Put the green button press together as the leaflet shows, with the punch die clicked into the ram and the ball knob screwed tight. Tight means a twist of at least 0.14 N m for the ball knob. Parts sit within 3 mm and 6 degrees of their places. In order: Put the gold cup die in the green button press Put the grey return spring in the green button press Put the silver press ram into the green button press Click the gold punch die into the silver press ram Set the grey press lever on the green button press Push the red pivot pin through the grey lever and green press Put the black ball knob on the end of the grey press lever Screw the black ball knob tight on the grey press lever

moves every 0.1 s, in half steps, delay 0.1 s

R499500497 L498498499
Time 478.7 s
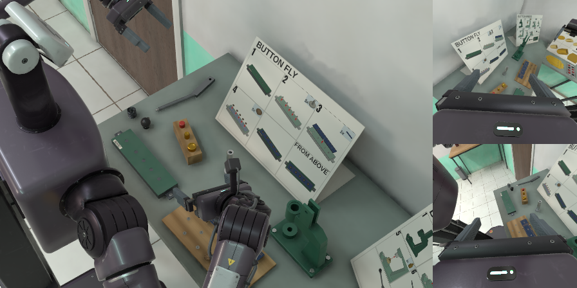C553 R492760416458557570590517541110e486746306 L464753522574551457459484410110e348741520

R499504497 L498504499
R498516499e502514501 L499516497e502516501
R498530499e502530501 L499530497e500530500
R498544499e498538499 L498542499e498538499
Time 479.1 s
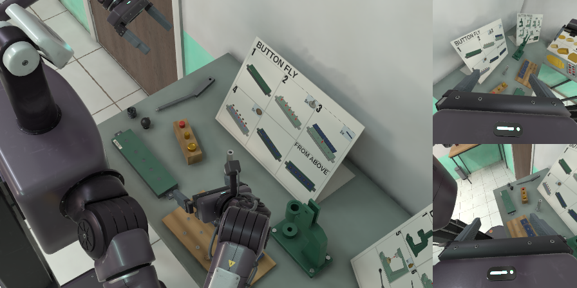C553 R492763416458557570590517541110e486747306 L464755522574551457459484410110e348742520

R499544497e498538499 L497544498e498538499
R499538497e500536500 L497538496e500538500
R497534496e503534499 L499534497e501534503
R497540498e501538498 L499540497e499538502
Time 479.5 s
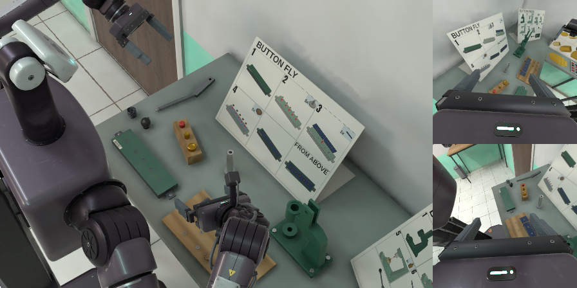C553 R492772416458557570590517541110e485756306 L464765522574551457459484410110e348751520

R498544499e502542501 L498542499e500542500
R499540497e502538501 L498538499e502540501
R499534497e503536499 L498534499e501536503
R498524499e506536501 L497526496e503534504
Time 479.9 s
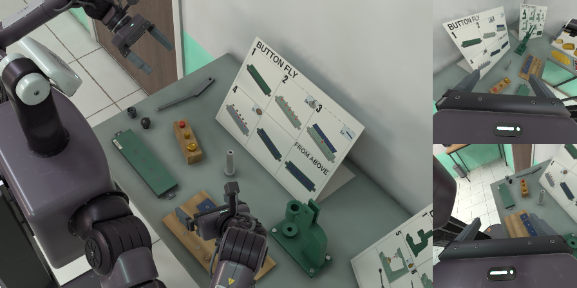C553 R492781416458557570590517541110e485765306 L464774522574551457459484410110e348760520

R498510499
hold
hold
hold
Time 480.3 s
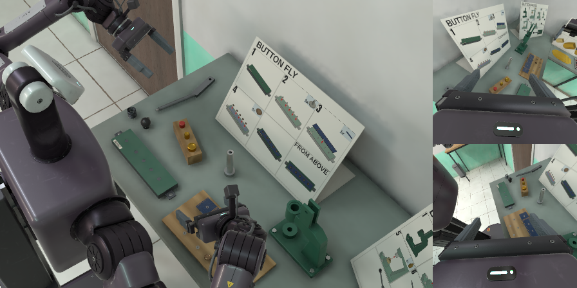C553 R492783416458557570590517541110e486770306 L464776522574551457459484410110e348765520

hold
B499500500
B491501497
B477503491
B462504485
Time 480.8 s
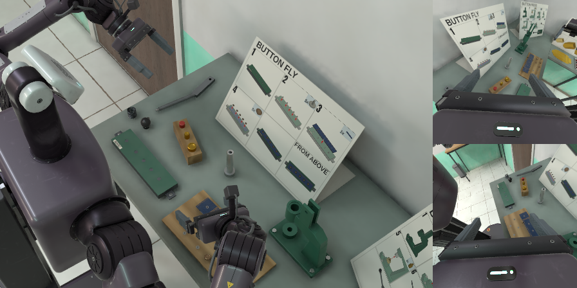C553 R491784415458557570590517540110e484770305 L463777522574552456459483410110e347764520

B451506482
B447506480
B449506481
B458505484
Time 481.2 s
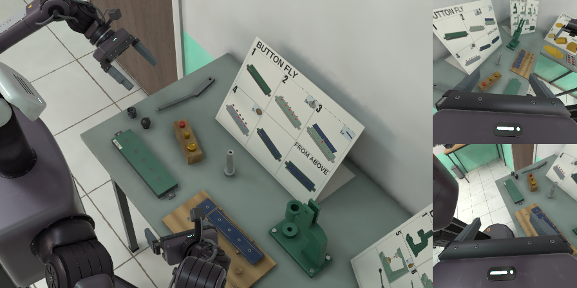C553 R472783401462557573592516536110e461771293 L450776509572551453454484413110e335765514

B471504488
B487502494
hold
hold
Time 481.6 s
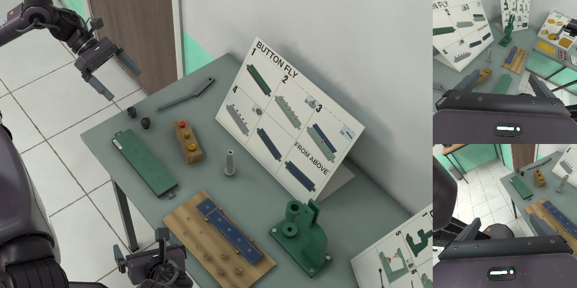C553 R459783393465557574593516532110e445770284 L441776502570551450451484414110e327764511

hold
hold
hold
hold
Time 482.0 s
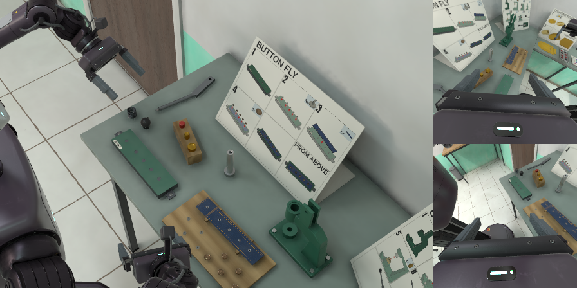C553 R462784394464557574593517532110e445770285 L443776503570552450451484414110e328764511

hold
L502500501
hold
hold
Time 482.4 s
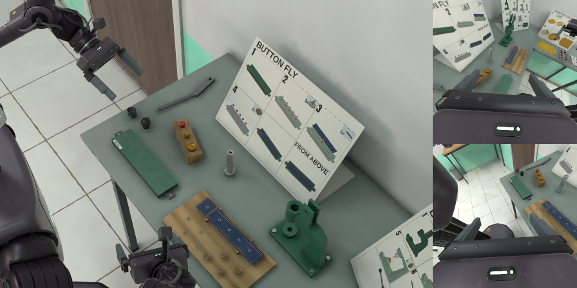C553 R461784394464557574593517532110e445770285 L443776502570551450451484414110e327764511

R499502506500502500500 L495506502500496500500
R502508517501504498500 L492516507502492501500
R501508514e509502505 L494514506
Re508518511 L497506501
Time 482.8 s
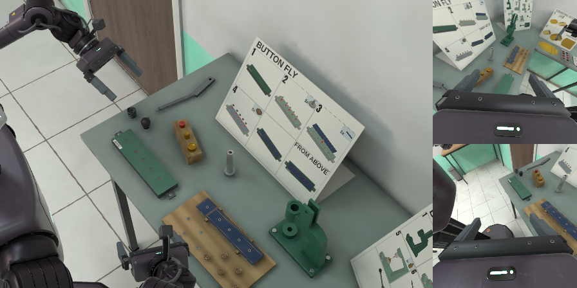C553 R461785396465557574594516531110e446769285 L442778503571552452453484413110e327766510

Re507530516
Re508534518
Re509534521
R501506514500502500460 L494512506502494501460
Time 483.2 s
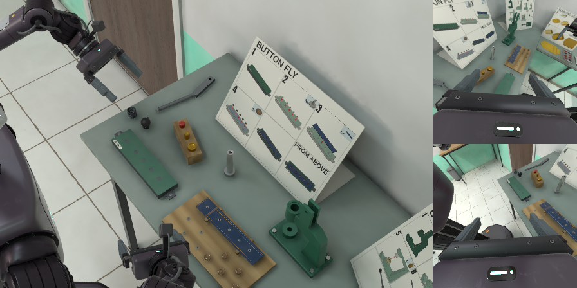C553 R462785397466557575594516531110e447775288 L442779504571552453454484413110e326767509

R506520542501508498460 L488540521503482502460
R512532566502512497460 L483564531505474503460
R515536579503514495500e545482518 L477574538507470504500
R519538586503516495500e548524545 L477580542509466505500
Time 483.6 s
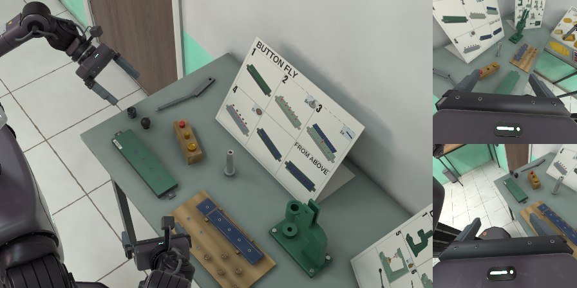C553 R463789405470557576595515526110e452775290 L440787508575554463465486408110e323773504

R519540590503516495460e545560568 L476584544509464505460
R518542595503516495460e538572580 L474586543509464505464
R518544595504518493471 L474586543509464505500
R518544595504518493500 L473586545509464505500
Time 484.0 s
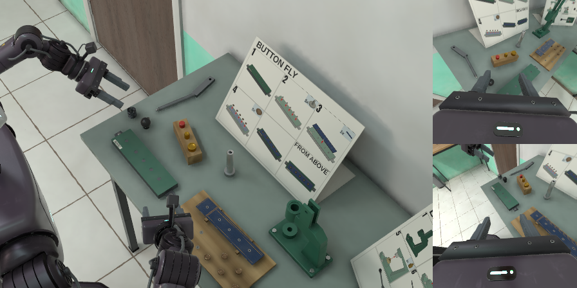C553 R468798425480557580598511516059e462784303 L435806518580558487490491401056e317782491

R517544594503516495500e515548577 L471586544508464507500
R517542594503516495500 L472582542506466506500
R519544593503518495500 L476570535507470504500
R519544593503518495500 L480556528507476504500
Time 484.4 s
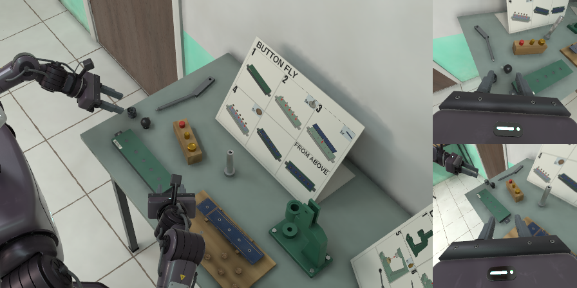C553 R472808446493556583600507504044e465795320 L429825528578562511517496402049e313788479

R519542593503518495500 L486536517503484502500
R519542593503518495500 L491520509502490501500
R520542591504518493500 L495508504503494499500
R517540585503516495500
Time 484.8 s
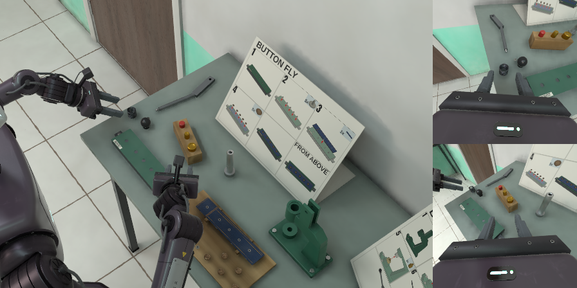C553 R476818467505555584600504492044e463804337 L426834533574563523530499405049e313791473

R515534572503514495500
R513526555502512497500 L500498496
R508518534501508498500
R505508519 L499498497
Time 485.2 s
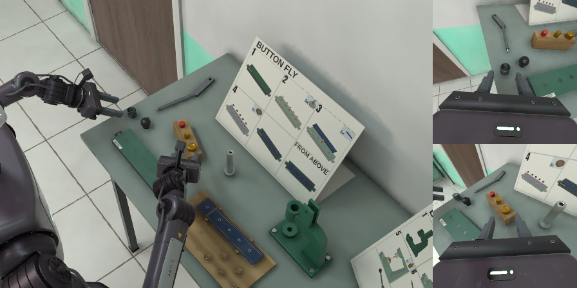C553 R480826484515553583598501482044e461807350 L426835533574562525531500405049e313792472

R502502508503502499500
hold
hold
hold
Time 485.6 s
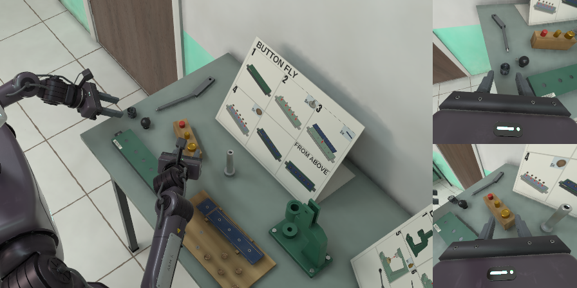C553 R480827487517552583598500480044e461807353 L426835533574562525531500405049e313792472

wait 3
Re494504503 L500496496
R498498495 L498496495
hold
R499498497
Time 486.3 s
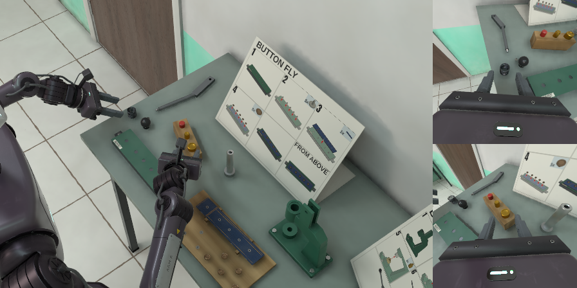C553 R480827487517552583598500480044e460807353 L426834533574562525531500405049e313792472

hold
hold
R501500503 L504502500
R501506510 L511506501
R505514523 L520516504
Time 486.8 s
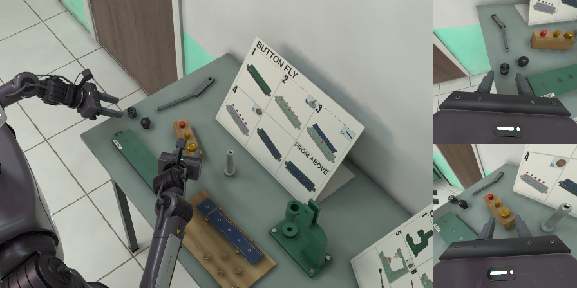C553 R480827487517552583598500480044e460807353 L426835533574562524531500405049e313792472

R508520534 L529524509
R508522534500502500500 L531526510
R506520531 L527524508
R505512521 L519516503
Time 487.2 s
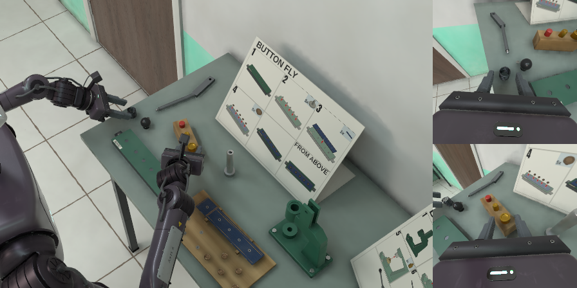C553 R482832494517553583598500480044e460807359 L432840535574562524531500405049e317794476

R501506510 L511506501
R501502503 L505500498
L502498497499500502500
hold
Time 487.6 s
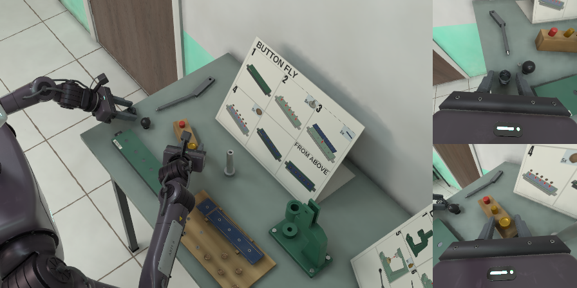C553 R483834498518553583598500479044e460806363 L436842536574562525531500405049e320796478

R499498497500500500460 L499498497500500500460
R499498497500500500460 L498498499501500498460
R499496497501500498460 L499498497500500500460
L499498497
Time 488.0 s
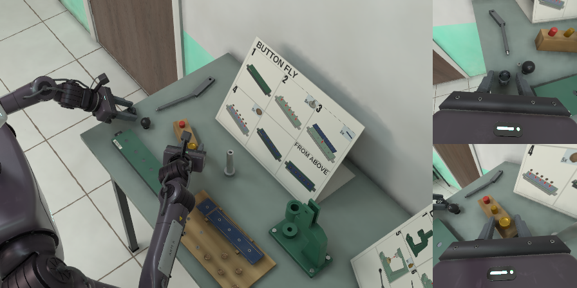C553 R483834498517553583598500479044e460806363 L436842536574562524531500405049e320796478

R499498497500500500500 L499498497500500500460
R499500497500500500469 L499498497500500500470
hold
R499494497 L499494497
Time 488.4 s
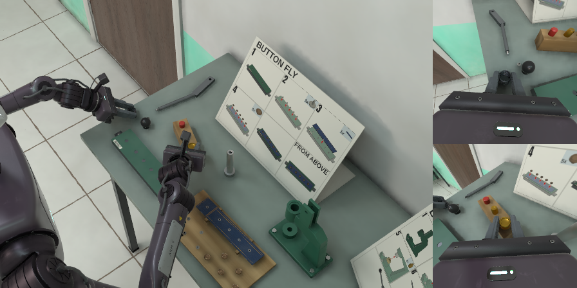C553 R483834498518552583598500479025e460806363 L436842536574563524531500405026e320796478

R499486497 L498486499
R498470495 L495472497
R497456489 L490458494
R496448482e503500495 L483452490
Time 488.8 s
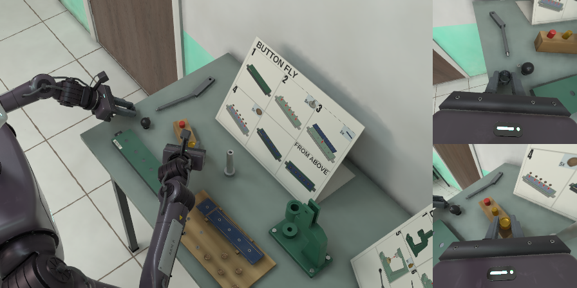C553 R483831497518552583598500479025e461806363 L435840536574563524531500405026e319795479

R496448475 L478454490
R495460477 L483466493
R497476485 L491480495
R498490492 L496492495
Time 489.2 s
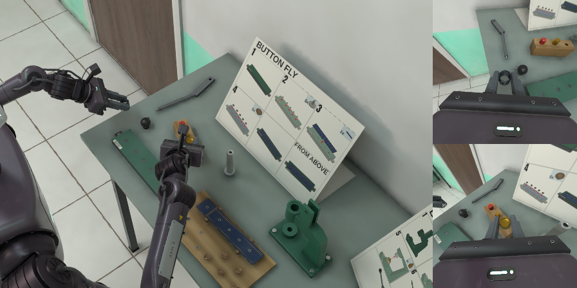C553 R482821493518552583598500479025e461806360 L431830534574563524531500405026e315792478

hold
R499498497
hold
hold
R509500487500502500500
